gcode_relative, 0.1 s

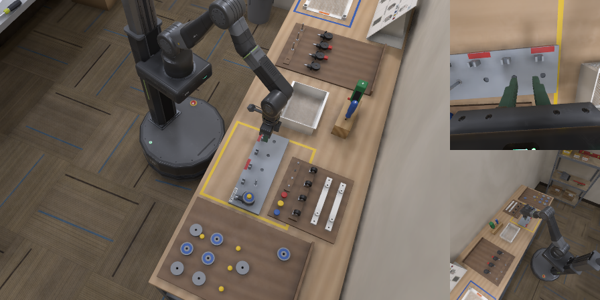R 641 -66 889, 0 -1 -100, -27 96 -1, 26. Base. Camera 1028 -820 2189, -32 39 -86, 77 64 0

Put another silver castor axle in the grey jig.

G91 G1 X-9.0 Y22.4 Z1.3
